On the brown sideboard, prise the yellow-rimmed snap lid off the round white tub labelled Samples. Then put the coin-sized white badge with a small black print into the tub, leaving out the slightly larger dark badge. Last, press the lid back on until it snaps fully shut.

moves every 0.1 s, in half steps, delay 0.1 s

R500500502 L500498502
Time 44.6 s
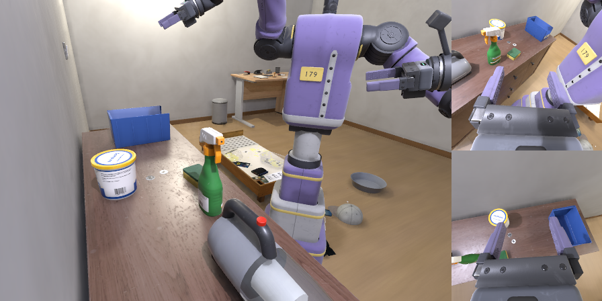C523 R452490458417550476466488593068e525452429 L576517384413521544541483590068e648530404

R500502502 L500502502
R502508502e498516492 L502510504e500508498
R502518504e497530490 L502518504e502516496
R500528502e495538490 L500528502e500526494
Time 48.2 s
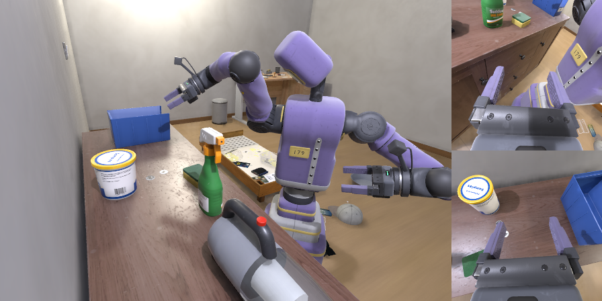C523 R452549458417550475465487593068e514514421 L575576384412521543540484590068e654585401

R498508500517462509460 L470490500474494506460
R496512498521452511461 L454484499468494506460
R494516496521450511500 L440480500466494504472
R494520494519450511500 L432478502466494502500
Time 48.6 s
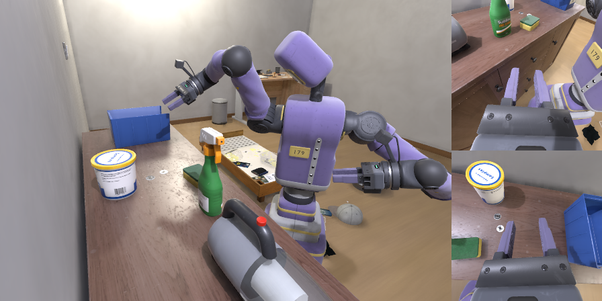C523 R451551457424548457440471574029e509511429 L567573384410526535537506593016e651586398

R494522494519450511500 L428480506468494500500
R492522494519450513500 L423480507468494500500
R491524491517450517500 L419480511466494500500
R489526489515450519500 L417482515466496500500
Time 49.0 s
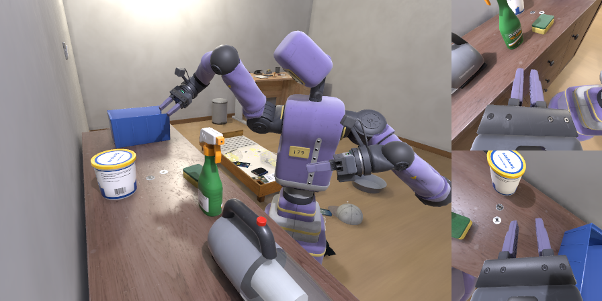C523 R449556455440550438421456541026e501512438 L550569385409533524534529590010e640585388

R487526487513450521500 L415486519466498502500
R485526483511450525500 L413490521466498504500
R483526481508452529500 L412496527464496504500
R481526479504454530500 L412500531464496504500
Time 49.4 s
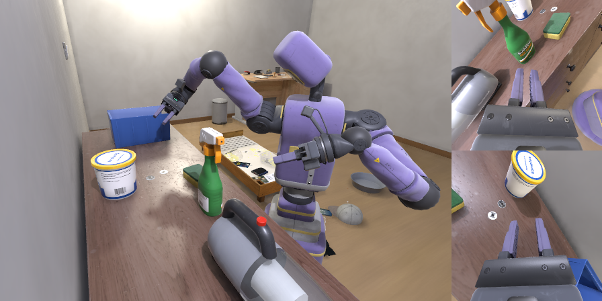C523 R445563451459547422421439505026e493515446 L530567389408537513532551580010e622582379

R478526475500456532500 L412506537461498508500
R474526470498460536500 L413514543459500510500
R472524464492462540500 L417520547457500511500e412524527
R470522460487466541500e467550516 L423528549455498513500e417538541
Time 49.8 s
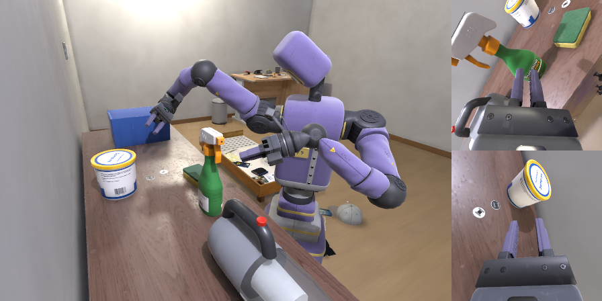C523 R439569445476538411442421482026e486522452 L510569397406535501528574561010e602581379

R469522456483470543500 L429536554453496515500
R469520454479474543500 L437540552451496515500
R473516452477476543500 L447544549449496515500
R479514451477478543500 L455544541449494513500
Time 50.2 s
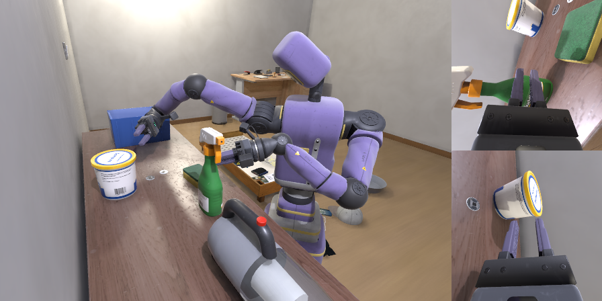C523 R432574434488519403475404484026e479533457 L494577408403523489518594530010e586589388

R488512461482482535500 L468532526457494507500e472510532
R497506476489486523500 L479518511470494502500
R503502488495492512500 L492508504484496499500
hold
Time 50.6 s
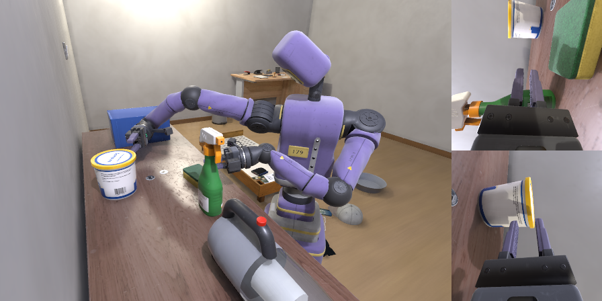C523 R429577427499505400500400495026e476543460 L487584412403514479513599504010e580593396

R506498502500500500500
hold
hold
hold
R506496500
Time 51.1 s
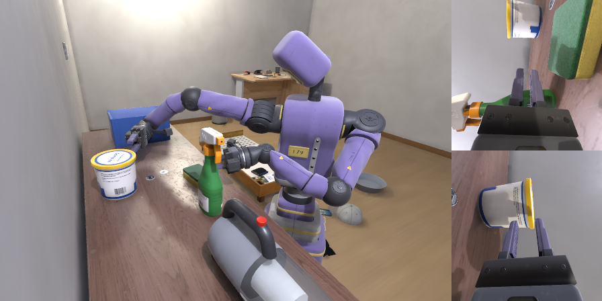C523 R429577427499505400500400495026e475544461 L487584412403514479514599503010e580593396

R508494502 L504498502
hold
hold
hold
R497496488500500500496
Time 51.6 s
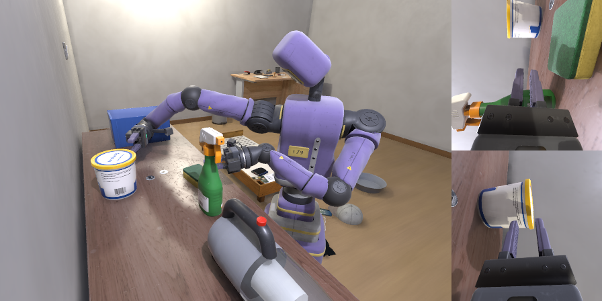C523 R429577427499505400500400495026e476544460 L487584412403514479514599503010e580593396

R489494475
R486494473
R487492475
R495494482
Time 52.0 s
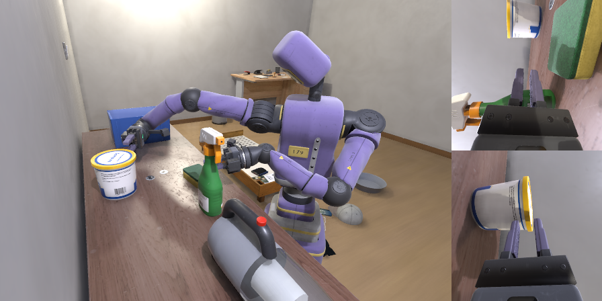C523 R427576422500505400500400495022e475545460 L487584412403514479514599503010e580593396

R503496486
R504496492
R504496496
hold
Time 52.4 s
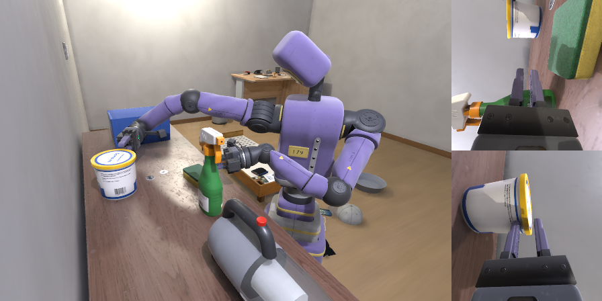C523 R425576419499505400500400495022e475546459 L487584412403514479514599503010e580593396

hold
R506496500500500500478
hold
hold
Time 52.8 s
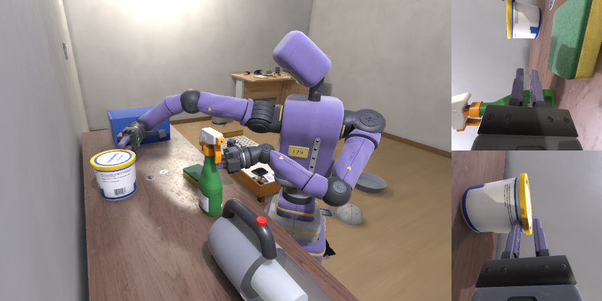C523 R425576418499505400500400495012e475546459 L487584412403514479514599503010e580593396

R506498502
hold
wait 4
R506492502
R506488502
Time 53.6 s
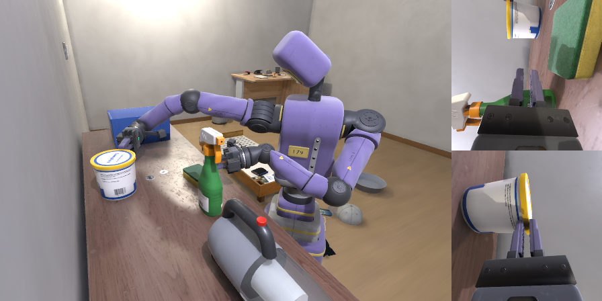C523 R425576418499505400500400495008e475546459 L487584412403514479514599503010e580593396

R506484500
R506482500
R506486500
hold
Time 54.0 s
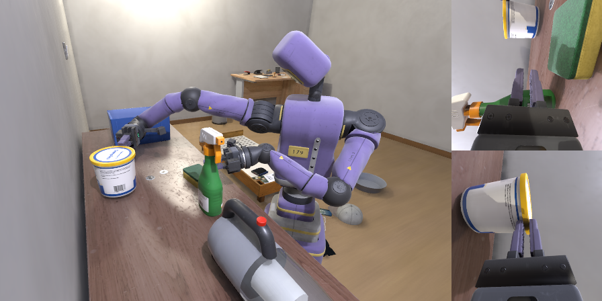C523 R425573418499506400500400494008e475544458 L487584412403514479514599503010e580593396

hold
hold
R510488493500496500500
R519478481500492500500
R538476464498488500500
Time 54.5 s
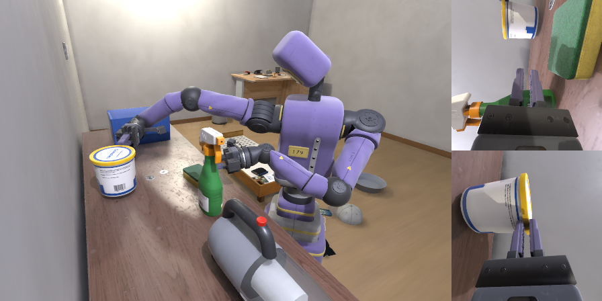C523 R426572417500506400500400494008e476543457 L487584412403514479514599503010e580593396

R561480454498486502500e512462475
R578488467500484502500
R589494485500484500500
R592500504500486500500
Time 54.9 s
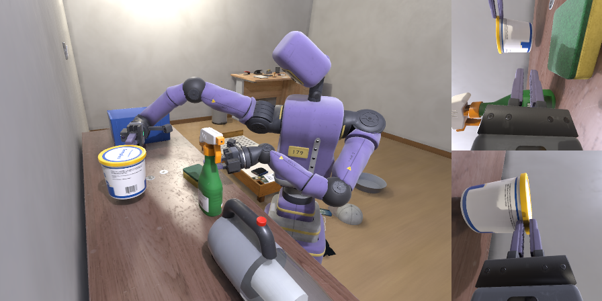C523 R437569409510505401501400495008e479534452 L487584412403514479514599503010e580593396

R591506518500488500500
R586510529500488500500
R580514535500486500500
R560516530500488500500
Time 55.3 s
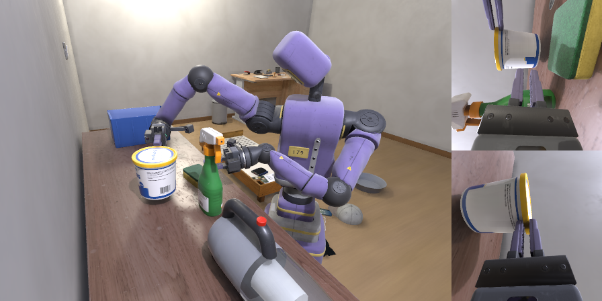C523 R456570412517505402501400495008e484525449 L487584412403514479514599503010e580593396

R537516520500490500500
R517520511
R508518504
R504510502e493510510
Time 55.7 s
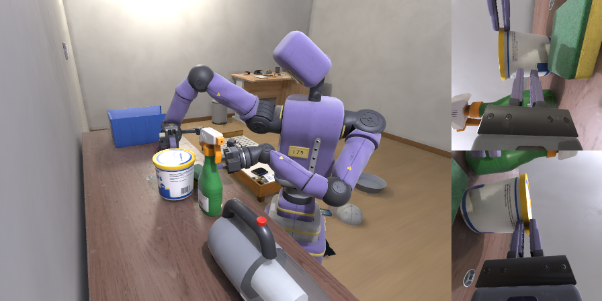C523 R464574416524505403501400495008e484526449 L487584412403514479514599503010e580593396

hold
hold
hold
R504498502500500500516
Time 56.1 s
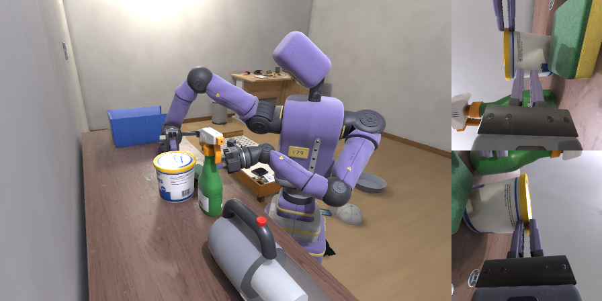C523 R465576416524505403501400495008e483527450 L487584412403514479514599503010e580593396

hold
hold
R502498500
hold
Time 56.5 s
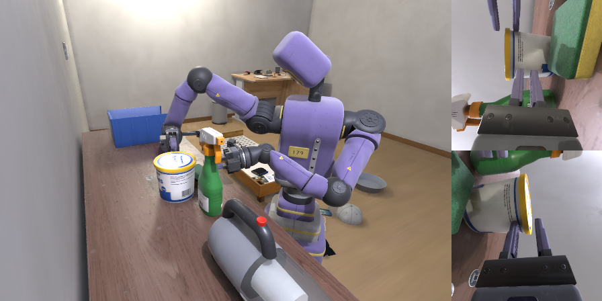C523 R465576417524505403501400495024e483527450 L487584412403514479514599503010e580593396

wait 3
R504498504
R501498512
R497498518502498498540
R495502522515496487540
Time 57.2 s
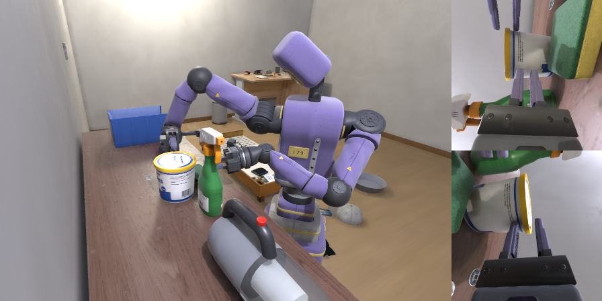C523 R464576417524505403501400495024e483527450 L487584412403514479514599503010e580593396

R493508520526492476539
R487514511534492468500
R482518503540496464500
R480520497544498465500
